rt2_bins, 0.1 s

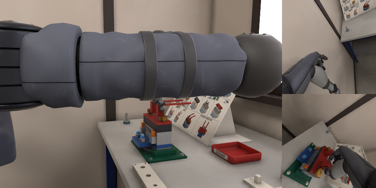R 562 -136 158, 27 -18 -95, 58 81 1, 8, tips 15 31 124, 16 64 125, 6 43 74, -10 40 66, -21 39 59. L 419 444 186, 0 0 -100, -100 0 0, 72, tips 15 12 123, 16 -105 124, 6 -44 74, -10 -40 66, -21 -39 60. Base. Camera -73 -542 308, 79 60 -15, 60 -80 0

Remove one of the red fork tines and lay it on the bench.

0 128 128 128 128 128 128 245 128 131 127 129 123 127 128 128 128 128 128 128 128 128 128 128 128 128 128 128 128 64 128 128 128 128 128 128 128 128 128 128 128 128 128 128 128 128 128 128
